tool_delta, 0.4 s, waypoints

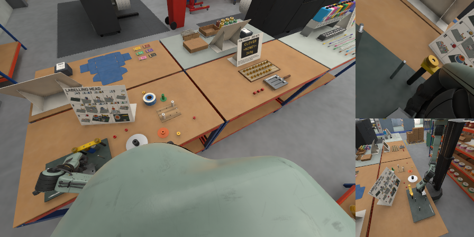R -568 768 112, 5 100 -6, -48 8 87, 0, tips 20 46 148, 31 65 150, 8 64 150, -14 52 68. Base. Head -26 59. Camera 859, 0 86 51, 100 0 0

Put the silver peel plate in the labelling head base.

R499500502500500500500t502517494i498494498m500494498r500500500 B500500500
